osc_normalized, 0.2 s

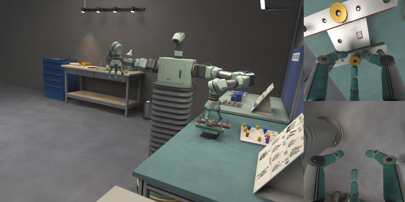R 283 -421 270, 0 0 -100, 1 -100 0, 63, tips 0 -39 147, 34 20 147, -34 20 147. L 454 353 95, 0 0 -100, -14 99 0, 41, tips 0 29 146, 24 -14 146, -25 -14 146. Base. Camera 1818 453 513, -92 -33 -23, -36 93 7

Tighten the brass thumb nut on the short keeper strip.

[0.000, 0.000, 0.000, 0.000, 0.000, 0.000, 0.12, 0.000, 0.000, 0.000, 0.000, 0.000, 0.000, 0.000, 0.000, 0.000, 0.001, 0.003, -0.001, 0.010, -0.008, -0.038, 0.63, 0.000, -0.063, 0.000, -0.049, 0.032, 0.004, 0.062, 0.030, 0.002, 0.000, 0.000, 0.000]
